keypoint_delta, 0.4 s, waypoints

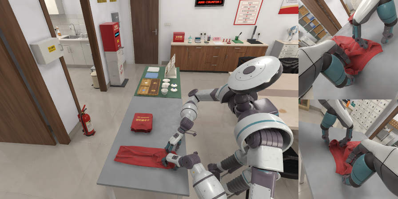R 169 1046 818, -10 99 -10, -85 -14 -51, 46, tips 21 25 153, 30 91 154, 6 91 155. L 133 1047 683, -11 99 8, 81 14 -57, 46, tips 21 -25 153, 30 -91 155, 6 -91 155. Base. Camera 1075, -1 55 83, 100 2 0

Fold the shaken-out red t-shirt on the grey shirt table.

R499504500497500498504501503t500500500i500499500m500499500 L499504501504501496497499502t500500500i500501500m500500500 B500500500
